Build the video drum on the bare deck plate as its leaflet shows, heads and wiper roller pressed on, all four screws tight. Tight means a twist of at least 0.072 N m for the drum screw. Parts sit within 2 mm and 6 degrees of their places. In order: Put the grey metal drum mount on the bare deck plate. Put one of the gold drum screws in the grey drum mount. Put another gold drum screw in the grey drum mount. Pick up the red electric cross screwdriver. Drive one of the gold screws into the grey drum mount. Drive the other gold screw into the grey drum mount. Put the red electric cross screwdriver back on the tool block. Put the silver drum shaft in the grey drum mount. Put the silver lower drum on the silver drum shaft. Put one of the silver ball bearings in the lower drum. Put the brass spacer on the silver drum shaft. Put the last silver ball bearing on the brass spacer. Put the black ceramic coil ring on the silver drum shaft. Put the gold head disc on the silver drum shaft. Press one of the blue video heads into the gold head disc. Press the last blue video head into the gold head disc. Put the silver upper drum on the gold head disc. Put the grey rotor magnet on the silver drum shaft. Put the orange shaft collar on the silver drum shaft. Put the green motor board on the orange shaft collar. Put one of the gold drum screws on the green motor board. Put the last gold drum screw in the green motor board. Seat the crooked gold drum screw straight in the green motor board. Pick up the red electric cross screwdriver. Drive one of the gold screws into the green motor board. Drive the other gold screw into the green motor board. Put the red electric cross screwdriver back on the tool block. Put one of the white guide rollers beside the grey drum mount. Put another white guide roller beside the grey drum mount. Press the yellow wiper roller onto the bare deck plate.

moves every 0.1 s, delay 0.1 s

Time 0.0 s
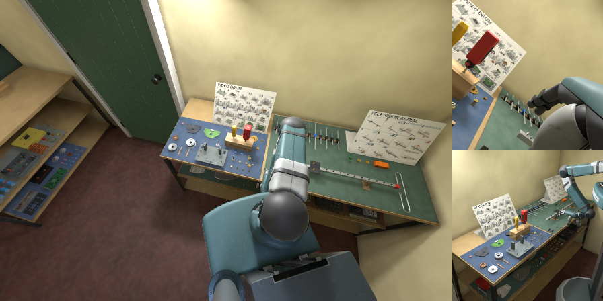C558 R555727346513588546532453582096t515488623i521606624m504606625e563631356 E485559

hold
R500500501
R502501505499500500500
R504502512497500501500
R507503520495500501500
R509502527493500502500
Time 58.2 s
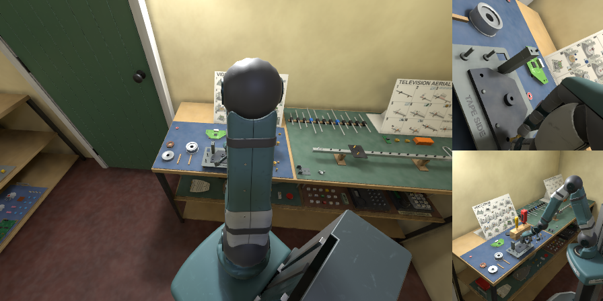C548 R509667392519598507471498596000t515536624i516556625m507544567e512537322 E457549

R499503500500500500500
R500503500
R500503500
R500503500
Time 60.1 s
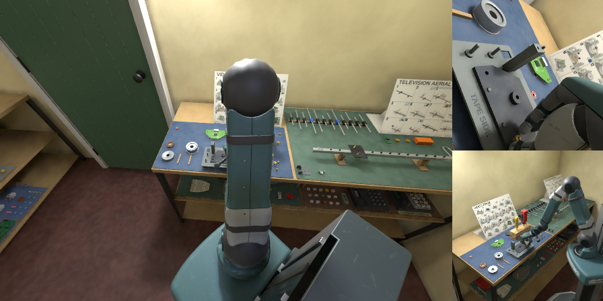C548 R509669392519598507471498596005t515532624i516561625m507544569e512538324 E457549

R500493500m500500502
R502487499m500500502
R505483499500501500500
R514484497500504500500m499500502
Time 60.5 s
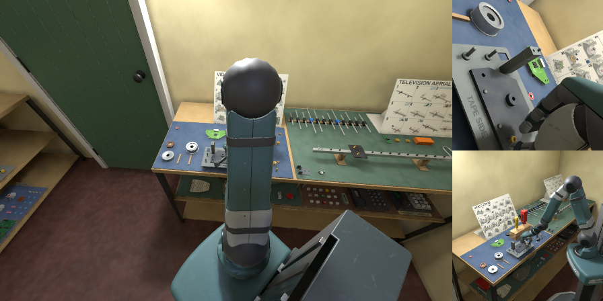C548 R510666392519598507472498596006t515532624i516562625m507544572e513536319 E457549

R527488494500507500500
R537494492500510500500
R542500492500512500500m500499501
R544506491500512500500
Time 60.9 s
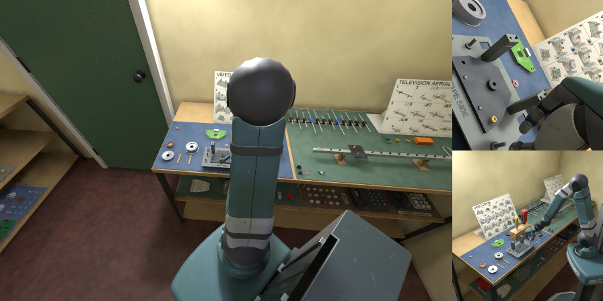C548 R522661390520598505483498599006t515532624i516562625m506544573e516534315 E457549

R546509490500512499500
R543510491500511499500
R538510492500510500500
R530509494500508500500
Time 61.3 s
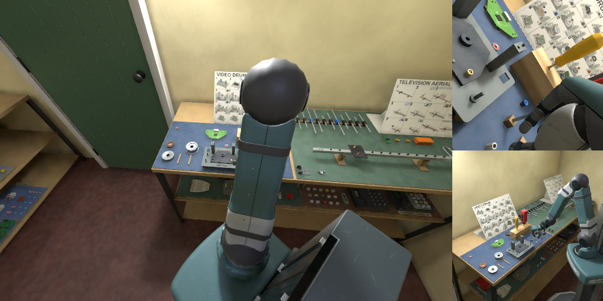C548 R539665386520598502500498600006t515532624i516562625m506543574e522535317 E457549

R521506495500505499500
R513503497500503499500
R507502498
hold
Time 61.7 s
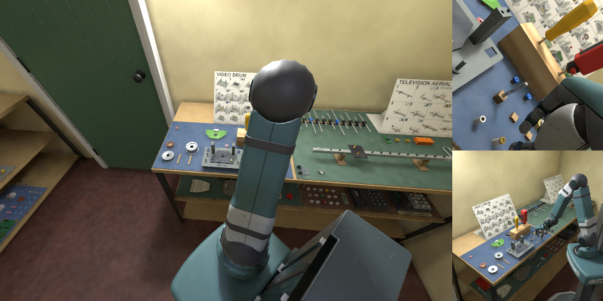C548 R546667384521598500507498600006t515532624i516562625m506543574e525536319 E457549

hold
hold
R498504500
R496508500500499500500
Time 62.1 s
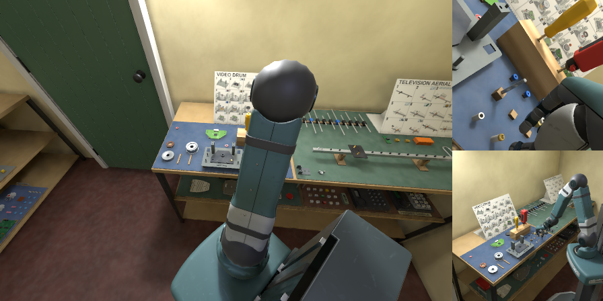C548 R546668384521598500507498600006t515532624i516562625m506543574e525537320 E457549

R495509500
R496509500500499500500
R498509500
R499509501
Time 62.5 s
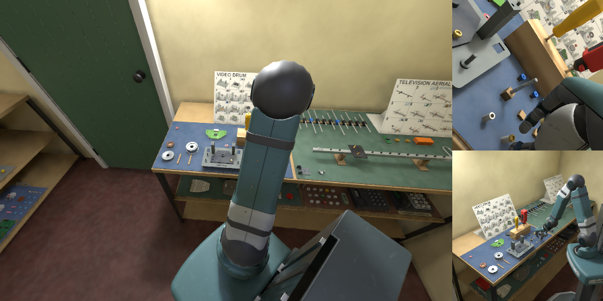C548 R545672384521598501506498600006t515532624i516562625m506543574e526539323 E457549

R499508500
R500505500
hold
hold
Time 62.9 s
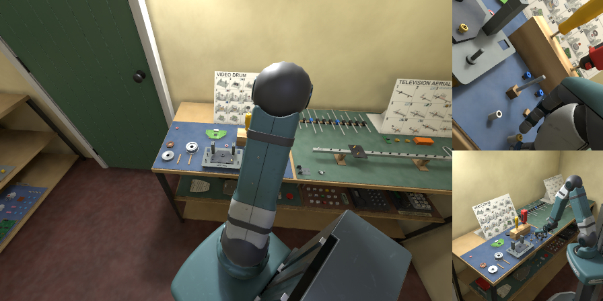C548 R545674384521598501506498600005t515532624i516561625m506543574e526540326 E457549

hold
Rt500504499i500496499m500500499
Rt500499500i499500500m500501500
Rt500503499i500497499m500500499
Rt500501501i500499501m500500501
Rt500502500i500498500m500500499
Rt501503499i501497499m500500497
Rt500501500i500498500m500500501
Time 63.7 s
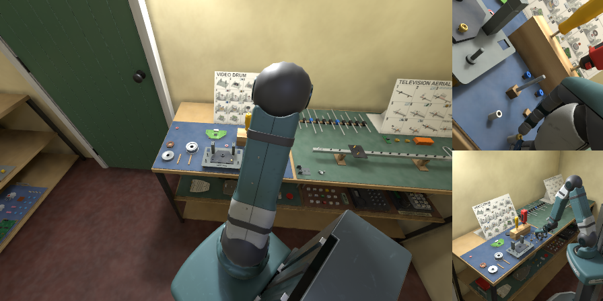C548 R545674384521598501506498600001t515534624i516558625m506544573e526540326 E457549

Rt500499501i500502501m500500502
Rt500502500i500498500m500500501
Rt501505499i501495499m500500497
hold
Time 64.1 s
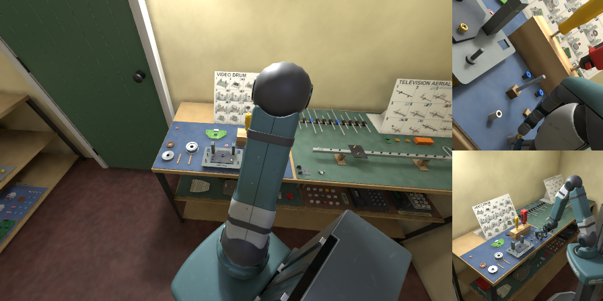C548 R545674384521598501506498600000t515536624i516558625m506544574e526540326 E457549

Rt500504499m500500497
Rt500504499i500495498m500500497
Rm500500497
Rm500500497
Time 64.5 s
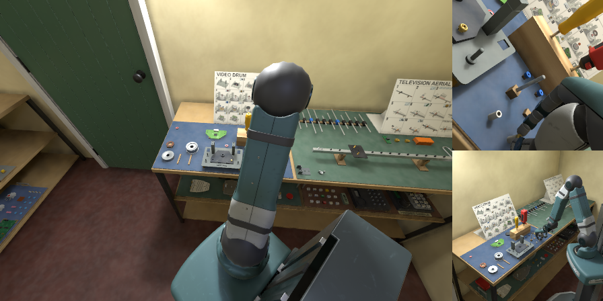C548 R545674384521598501506498600000t515537624i516556625m506544569e526540326 E457549

hold
hold
R500499500
R500496500
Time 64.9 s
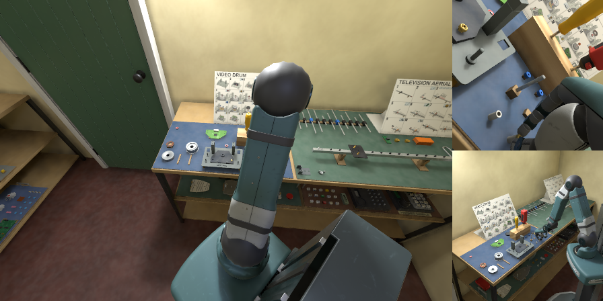C548 R545674384521598501506498600000t515537624i516556625m506544567e526540326 E457549

R500490500
R499485500
R493479501500498500500
R485476503500495500500
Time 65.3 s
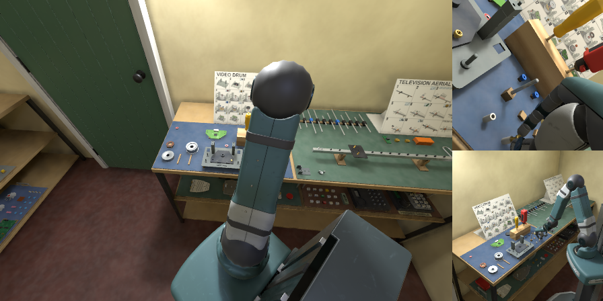C548 R544670384521598501505498600000t515536624i516556625m506544567e524536319 E457549

R471478505500491500500
R457483507500488500500
R449489509500486500500
R445495510499485501500
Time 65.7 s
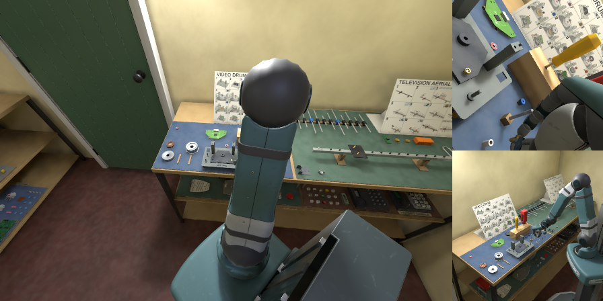C548 R531661386521598504491498600000t515536624i516556625m506544567e517533312 E457549

R444499510499485501500
R443502510500485501500
R443505509500485501500
R444507509500486501500
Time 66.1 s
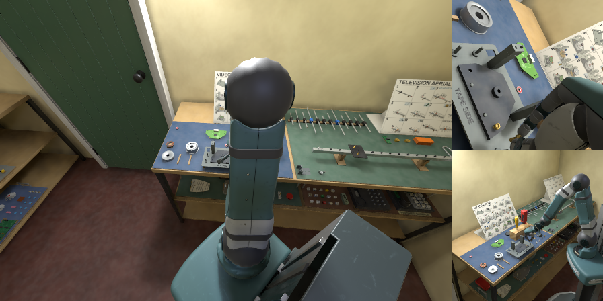C548 R508661391520598507470499595000t515536624i516556625m506544567e511534315 E457549

R449509508500488501500
R457510506501490501500
R469510504501493501500
R480509502500496501500
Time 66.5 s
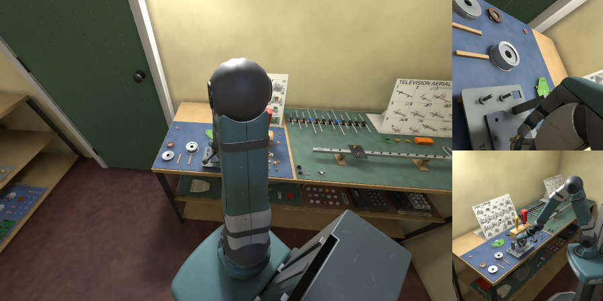C548 R490664394518598511455499589000t515536624i516556625m506544567e506537321 E457549

R490506500
R496502500500499500500
R498500500
hold
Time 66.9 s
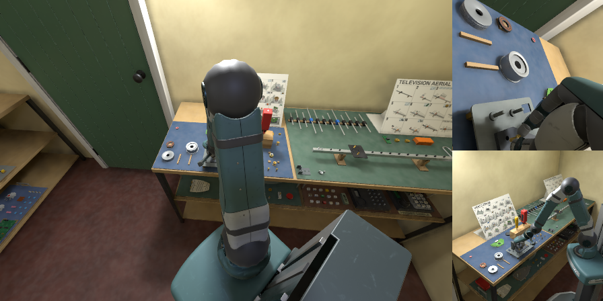C548 R487666395518598511452499588000t515536624i516556625m506544567e504538323 E457549

hold
hold
R499501500
R499503500
R499503500
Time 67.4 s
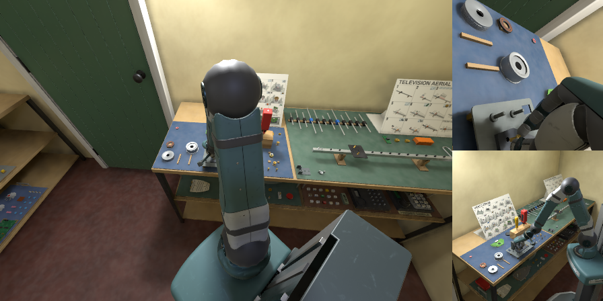C548 R486667395518598511452499588000t515536624i516556625m506544567e504538324 E457549

R500503499i501497499m500500499
R500503499
R500503500
R500502501
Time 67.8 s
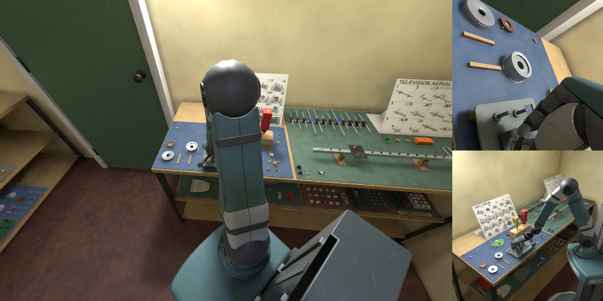C548 R486668395517598511452499588000t515536624i517556625m506544567e504539325 E457549

R500502500
R500503500
hold
R500501500
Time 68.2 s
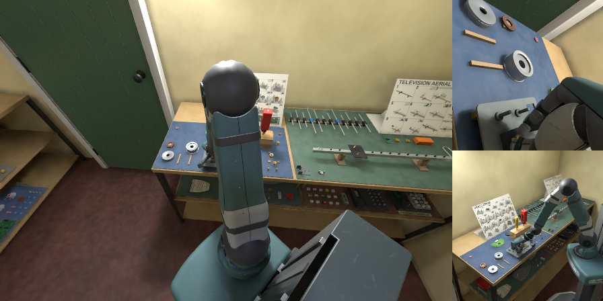C548 R486669395517598511452499588000t515537624i517556625m506544566e504539326 E457549

hold
hold
hold
Rt501503499i500498499
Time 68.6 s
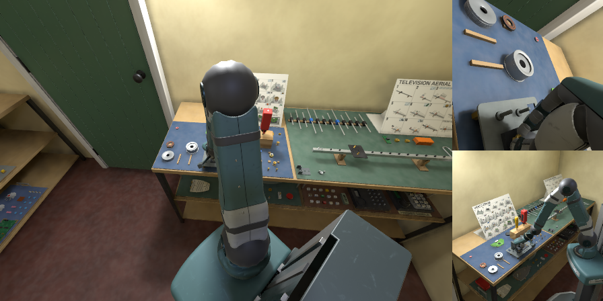C548 R486669395517598511452499588000t515537624i517556625m506544566e504539326 E457549

Rt500499500i500499500
Rt500498500i500502500
Rt500497500i500503500
hold
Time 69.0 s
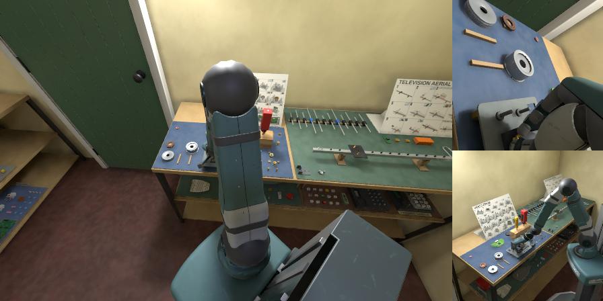C548 R486669395517598511452499588001t515535624i517558625m506544566e504539326 E457549

Rt500498500m500500501
R500496500i499502500m500499503
R500490500t500499500m500498504
R500480500i499502500m500499504
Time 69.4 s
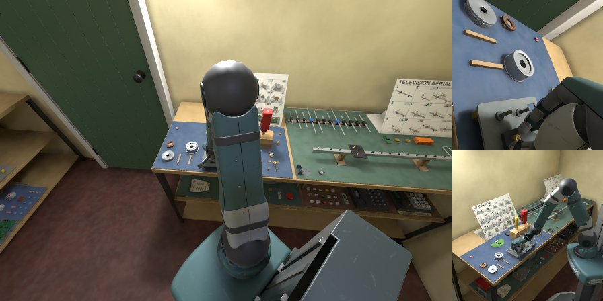C548 R486668395517598511452499588004t515533624i516560625m506543568e504538324 E457549

R500472500
R500469500m500500502
R500473500500500500500m500500502
R500482500m500501502
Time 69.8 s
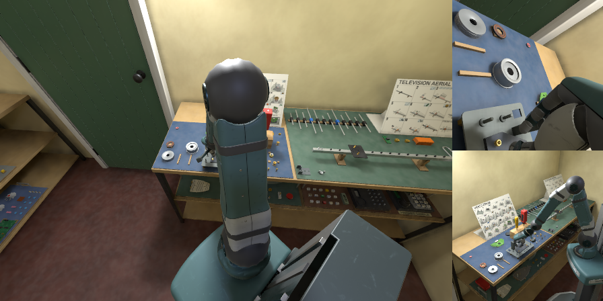C548 R486657395517598511452498588005t515532624i516562625m506542572e507534313 E457549

hold
Rt500499500m500501501
R500500501m500501501
hold
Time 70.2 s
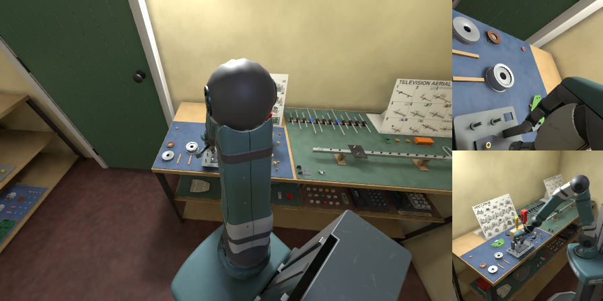C548 R486654395517598511452499588006t515532624i516562625m507543574e507533312 E457549

Rt500499501i500502501m500500501
Rt500490503i500513503m499501512
Rt500475503i502528503m498510532
Rt500464499i504532499m497540546
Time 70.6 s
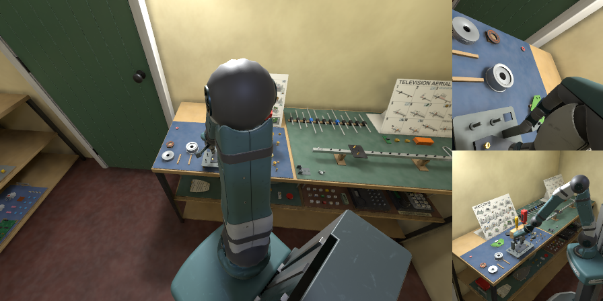C548 R486653395517598511452499588017t515525626i515571628m506543582e507533312 E457549

Rt500467496i506529496m498559536
Ri504517496m500543518
Rm501524502
Rm500511499
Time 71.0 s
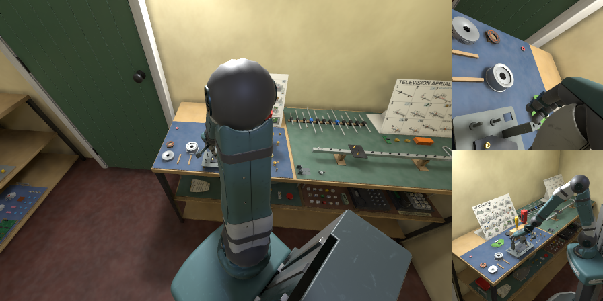C548 R486653395517598511452499588096t515490624i521603625m504597626e507533312 E457549

hold
R502496501500501500500t500511501i500488501m500488500
R506488503500502500500i500488501m500488500
R513481506500505501500t500514501i500487500m500488500
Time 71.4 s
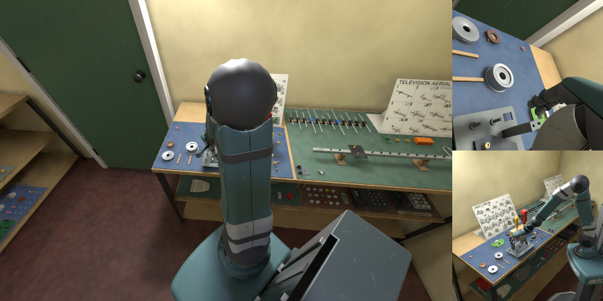C548 R487652395517598511453499588088t515494624i521598626m504597626e508533310 E457549

R522476511499509502500t500505501i500499500m500499500
R530474516498512502500t501518501i500490501m500494500
R536474519498513502500t500504500i500496500m500498500
R539475520499514503500t501516499i500487500m500493500
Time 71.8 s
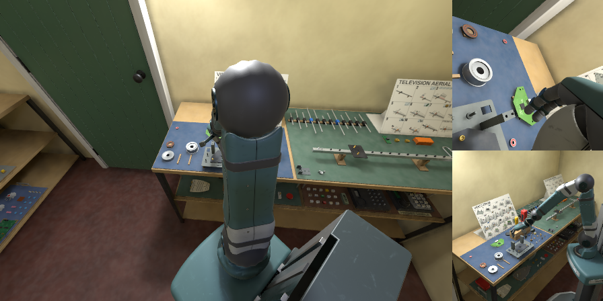C548 R496642400516599507465499594065t515509626i521588626m504590625e511531305 E457549

R541476521499514503500t500494499i500502499m500499500
R542478521499514503500
R543479521499514503500m500502500
R543479520500514503500i500502500
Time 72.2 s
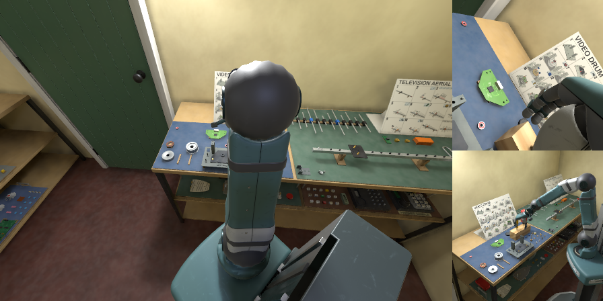C548 R513632409512599502486499599065t515507625i521587625m504588625e514531306 E457549

R543480520500513503500t500499500
R543481520500513503500
R543481521500513503500
R544481521500513503500
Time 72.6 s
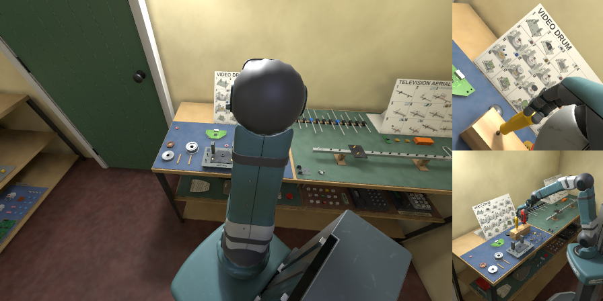C548 R530623417507600500506500600068t515505625i521588625m504588625e517533310 E457549

R544483520501512503500
R541485518501511503500
R535487516501510502500
R528491512501507502500
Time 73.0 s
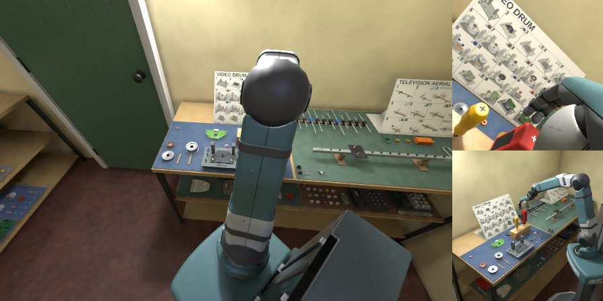C548 R547616425502600499524500597068t515505625i521588625m504588625e522535317 E457549

R520495508500505501500
R512498505
R506499502501501500500
hold
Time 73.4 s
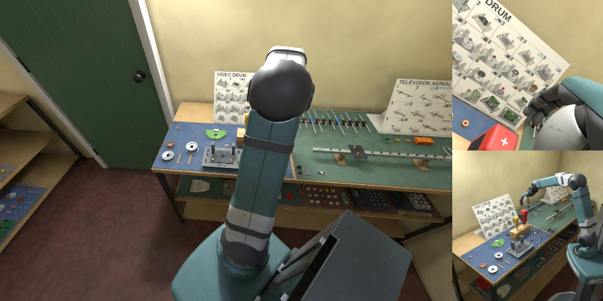C548 R554615429500600499530501595068t515505625i521588625m504588625e524536319 E457549

hold
hold
R498506501
R496512501
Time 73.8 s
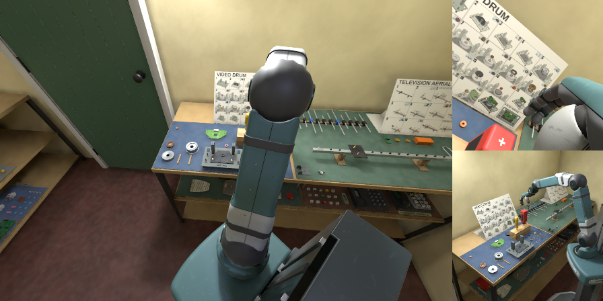C548 R554614429500600500530500595068t515505625i521588625m504588625e524536319 E457549

R495516501500499500500
R495519501
R496523501500499500500
R498526501
